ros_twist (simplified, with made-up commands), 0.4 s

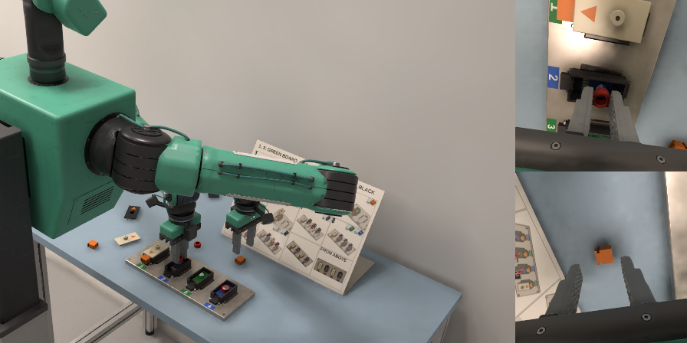R 479 -233 60, 0 0 -100, -99 10 0, 44. L 328 -133 56, 0 1 -100, 100 -1 0, 19. Base. Camera -720 -1057 1126, 72 48 -49, 59 -80 8

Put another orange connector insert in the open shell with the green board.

right_twist: {linear: {x: -0.009, y: 0.007, z: -0.076}, angular: {x: 0.00, y: 0.00, z: 0.00}}
right_gripper: {position: 0.044}
left_twist: {linear: {x: 0.001, y: 0.001, z: -0.017}, angular: {x: 0.02, y: -0.02, z: 0.03}}
left_gripper: {position: 0.018}
cmd_vel: {linear: {x: 0.000, y: 0.000}, angular: {z: 0.000}}
